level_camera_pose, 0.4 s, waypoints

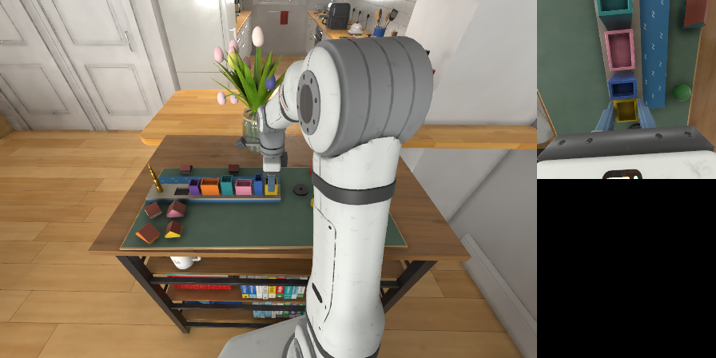R 9 491 526, -1 100 0, 0 0 100, 35. Base. Head -15 42. Camera 553, 0 67 74, 100 0 0
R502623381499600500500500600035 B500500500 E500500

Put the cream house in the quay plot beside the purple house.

R502622382499600500500500600047
